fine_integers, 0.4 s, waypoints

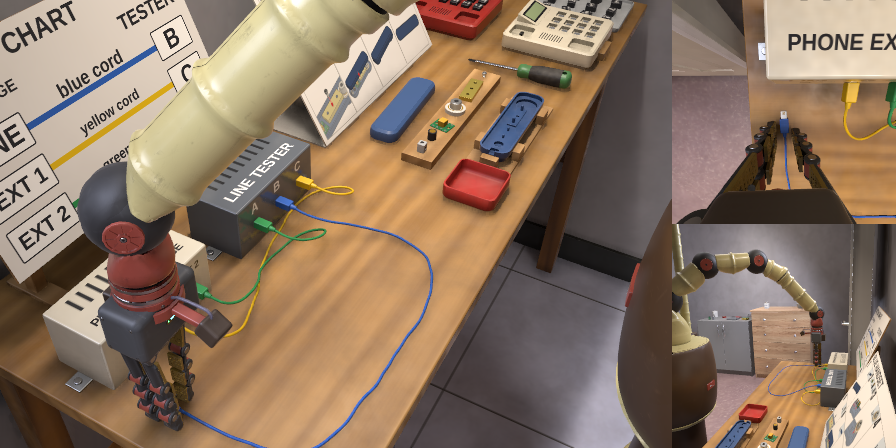R 633 405 26, 0 0 -100, -2 -100 0, 24. Camera 254 766 716, 33 -68 -66, -90 -45 1
63324,40470,2620,31388,-321,-32,2404

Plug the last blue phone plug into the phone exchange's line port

63323,40471,2420,31399,-319,2,6
